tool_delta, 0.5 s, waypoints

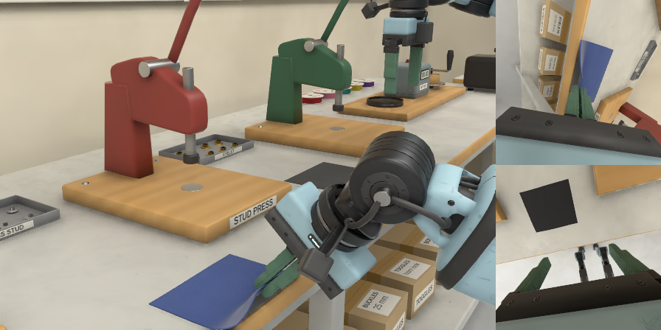R 292 157 1071, 0 100 0, 58 0 82, 110. L 23 317 588, -54 74 39, -61 -67 42, 2. Camera 343, 0 28 96, 100 0 0

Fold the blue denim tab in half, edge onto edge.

R500500500 L500560498559501500498
